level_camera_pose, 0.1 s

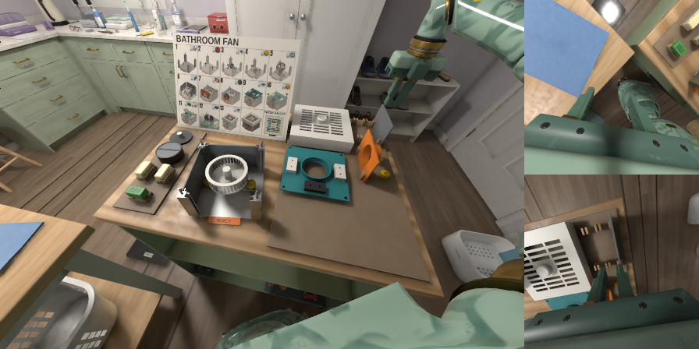R 393 261 506, 0 100 -1, 98 0 -21, 17. L -468 194 82, 0 100 0, 96 0 29, 60. Base. Head -17 50. Camera 1266, 0 77 64, 100 0 0
R598565377500600499598500479017 L383548271500600500596500529060 B500500500 E500500

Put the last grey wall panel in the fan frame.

R602570379500600500598500479017 L383549271
